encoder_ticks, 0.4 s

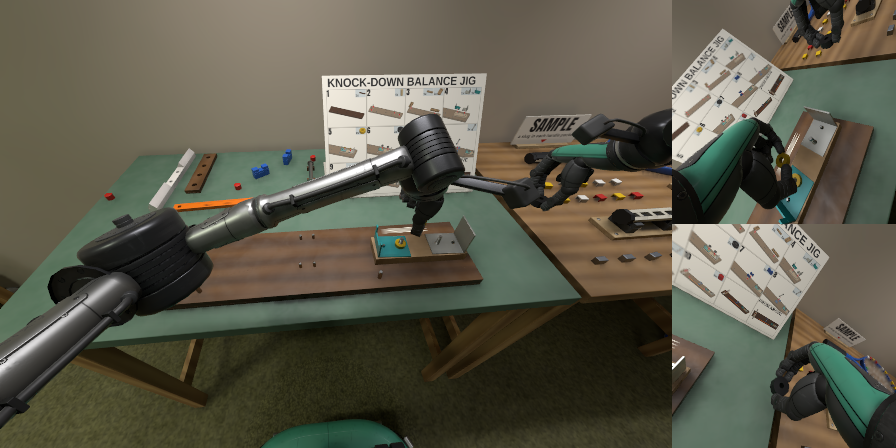R joints 84 96 -71 114 -105 62 -148, 473 -444 137, 0 0 -100, 99 -17 0, 24, tips 15 27 125, 24 66 125, 6 66 125, -10 42 59, -21 41 53. L joints 78 -2 -71 92 40 -86 49, 450 -199 105, 0 1 -100, -83 55 0, 8, tips 18 -30 107, 18 -62 108, 6 -44 64, -10 -42 58, -21 -42 52. Torso joints 232. Base. Head -5 38. Camera 146 -8 434, 69 -7 -72, -9 -100 1
2998,3143,1243,3344,854,2749,365,24,15,27,125,24,66,125,6,66,125,-10,42,59,-21,41,53,2931,2023,1235,3089,2502,1075,2607,8,18,-30,107,18,-62,108,6,-44,64,-10,-42,58,-21,-42,52,232,0,0,2048,1990,2480

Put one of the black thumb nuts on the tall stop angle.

2998,3143,1243,3345,854,2748,365,8,16,37,123,23,60,124,6,61,124,-10,42,58,-21,41,52,3014,1940,1118,2959,2559,1177,2687,0,17,-32,105,19,-57,105,7,-45,64,-11,-43,58,-21,-41,53,232,0,0,2048,1991,2480
